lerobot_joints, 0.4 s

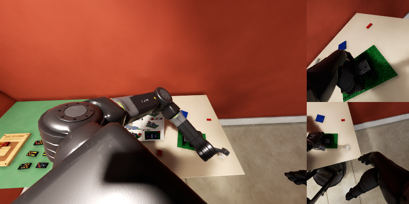R joints 66 79 -66 111 -81 82 -144, 332 -330 297, -57 29 -77, 81 8 -57, 96, tips 15 -12 123, 21 106 124, 4 106 125, -13 107 122, -28 104 102. L joints 61 3 -112 87 30 -91 131, 381 -26 36, 0 -1 -100, -88 -48 0, 15, tips 16 -26 105, 18 -66 105, 7 -46 63, -10 -43 56, -22 -42 51. Torso joints 397. Base. Head 40 52. Camera 48 45 722, 47 40 -79, 64 -77 0
{"right_j1.pos": 66.1, "right_j2.pos": 79.5, "right_j3.pos": -65.7, "right_j4.pos": 110.6, "right_j5.pos": -80.7, "right_j6.pos": 82.2, "right_j7.pos": -143.8, "right_grip.pos": 100, "right_thumb_x.pos": 14.9, "right_thumb_y.pos": -12.0, "right_thumb_z.pos": 123.1, "right_index_x.pos": 21.1, "right_index_y.pos": 105.7, "right_index_z.pos": 124.2, "right_middle_x.pos": 4.0, "right_middle_y.pos": 106.3, "right_middle_z.pos": 125.3, "right_ring_x.pos": -12.5, "right_ring_y.pos": 106.7, "right_ring_z.pos": 121.6, "right_little_x.pos": -28.2, "right_little_y.pos": 104.4, "right_little_z.pos": 102.2, "left_j1.pos": 61.0, "left_j2.pos": 2.7, "left_j3.pos": -111.9, "left_j4.pos": 87.2, "left_j5.pos": 29.8, "left_j6.pos": -90.6, "left_j7.pos": 130.7, "left_grip.pos": 15, "left_thumb_x.pos": 16.4, "left_thumb_y.pos": -25.9, "left_thumb_z.pos": 105.2, "left_index_x.pos": 17.7, "left_index_y.pos": -65.8, "left_index_z.pos": 105.2, "left_middle_x.pos": 6.5, "left_middle_y.pos": -45.6, "left_middle_z.pos": 63.0, "left_ring_x.pos": -10.1, "left_ring_y.pos": -43.1, "left_ring_z.pos": 55.9, "left_little_x.pos": -22.1, "left_little_y.pos": -42.3, "left_little_z.pos": 50.8, "t1.pos": 397.2, "forward.pos": 0.0, "left.pos": 0.0, "turn_left.pos": 0.0, "pan.pos": 39.9, "tilt.pos": 52.0}

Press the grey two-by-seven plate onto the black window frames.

{"right_j1.pos": 66.1, "right_j2.pos": 79.4, "right_j3.pos": -65.7, "right_j4.pos": 110.5, "right_j5.pos": -80.7, "right_j6.pos": 82.3, "right_j7.pos": -143.9, "right_grip.pos": 100, "right_thumb_x.pos": 14.9, "right_thumb_y.pos": -12.0, "right_thumb_z.pos": 123.1, "right_index_x.pos": 21.1, "right_index_y.pos": 105.6, "right_index_z.pos": 124.3, "right_middle_x.pos": 3.9, "right_middle_y.pos": 106.3, "right_middle_z.pos": 125.3, "right_ring_x.pos": -12.6, "right_ring_y.pos": 106.7, "right_ring_z.pos": 121.6, "right_little_x.pos": -28.2, "right_little_y.pos": 104.3, "right_little_z.pos": 102.2, "left_j1.pos": 60.0, "left_j2.pos": 2.3, "left_j3.pos": -112.4, "left_j4.pos": 85.6, "left_j5.pos": 29.2, "left_j6.pos": -89.6, "left_j7.pos": 130.6, "left_grip.pos": 0, "left_thumb_x.pos": 17.9, "left_thumb_y.pos": -42.2, "left_thumb_z.pos": 100.1, "left_index_x.pos": 20.2, "left_index_y.pos": -49.6, "left_index_z.pos": 98.8, "left_middle_x.pos": 6.6, "left_middle_y.pos": -45.5, "left_middle_z.pos": 63.1, "left_ring_x.pos": -10.4, "left_ring_y.pos": -42.5, "left_ring_z.pos": 56.2, "left_little_x.pos": -21.5, "left_little_y.pos": -41.9, "left_little_z.pos": 51.1, "t1.pos": 397.0, "forward.pos": -0.1, "left.pos": 0.1, "turn_left.pos": 0.0, "pan.pos": 39.9, "tilt.pos": 52.1}
